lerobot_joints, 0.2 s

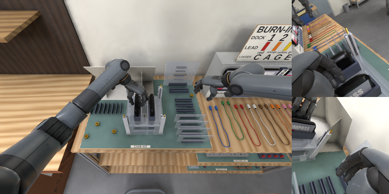R joints 75 91 -101 116 85 -21 4, 549 -291 257, 0 0 -100, 79 62 0, 49, tips 17 14 124, 26 79 124, 6 80 125, -16 80 121. L joints 41 21 -33 76 75 -88 -53, 550 40 187, -20 4 -98, 9 100 2, 33, tips 17 -22 124, 26 -71 124, 6 -71 124, -15 -71 121. Torso joints 886. Base. Head -1 52. Camera 127 -1 774, 62 -1 -78, -1 -100 0
{"right_j1.pos": 75.2, "right_j2.pos": 90.5, "right_j3.pos": -101.1, "right_j4.pos": 116.3, "right_j5.pos": 85.0, "right_j6.pos": -20.6, "right_j7.pos": 4.4, "right_grip.pos": 51, "right_thumb_x.pos": 16.6, "right_thumb_y.pos": 13.9, "right_thumb_z.pos": 123.8, "right_index_x.pos": 26.5, "right_index_y.pos": 79.3, "right_index_z.pos": 124.5, "right_middle_x.pos": 5.6, "right_middle_y.pos": 80.2, "right_middle_z.pos": 125.0, "right_ring_x.pos": -15.6, "right_ring_y.pos": 80.1, "right_ring_z.pos": 121.2, "left_j1.pos": 40.9, "left_j2.pos": 20.6, "left_j3.pos": -32.6, "left_j4.pos": 75.6, "left_j5.pos": 74.8, "left_j6.pos": -88.0, "left_j7.pos": -52.7, "left_grip.pos": 34, "left_thumb_x.pos": 16.7, "left_thumb_y.pos": -21.9, "left_thumb_z.pos": 123.6, "left_index_x.pos": 25.7, "left_index_y.pos": -71.1, "left_index_z.pos": 124.2, "left_middle_x.pos": 5.6, "left_middle_y.pos": -71.2, "left_middle_z.pos": 124.3, "left_ring_x.pos": -14.8, "left_ring_y.pos": -71.3, "left_ring_z.pos": 120.6, "t1.pos": 886.1, "forward.pos": 0.0, "left.pos": 0.0, "turn_left.pos": 0.0, "pan.pos": -0.6, "tilt.pos": 51.6}

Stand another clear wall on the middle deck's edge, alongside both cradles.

{"right_j1.pos": 65.7, "right_j2.pos": 89.2, "right_j3.pos": -97.3, "right_j4.pos": 116.9, "right_j5.pos": 59.6, "right_j6.pos": -18.6, "right_j7.pos": 29.6, "right_grip.pos": 47, "right_thumb_x.pos": 16.6, "right_thumb_y.pos": 15.9, "right_thumb_z.pos": 123.8, "right_index_x.pos": 26.5, "right_index_y.pos": 77.7, "right_index_z.pos": 124.5, "right_middle_x.pos": 5.6, "right_middle_y.pos": 77.2, "right_middle_z.pos": 124.9, "right_ring_x.pos": -15.5, "right_ring_y.pos": 78.1, "right_ring_z.pos": 121.2, "left_j1.pos": 40.7, "left_j2.pos": 22.8, "left_j3.pos": -30.8, "left_j4.pos": 80.2, "left_j5.pos": 75.7, "left_j6.pos": -90.3, "left_j7.pos": -49.9, "left_grip.pos": 34, "left_thumb_x.pos": 16.7, "left_thumb_y.pos": -22.0, "left_thumb_z.pos": 123.6, "left_index_x.pos": 25.3, "left_index_y.pos": -70.6, "left_index_z.pos": 124.2, "left_middle_x.pos": 5.6, "left_middle_y.pos": -71.3, "left_middle_z.pos": 124.3, "left_ring_x.pos": -15.0, "left_ring_y.pos": -71.4, "left_ring_z.pos": 120.6, "t1.pos": 887.6, "forward.pos": -0.1, "left.pos": 0.0, "turn_left.pos": 0.0, "pan.pos": -0.6, "tilt.pos": 51.6}
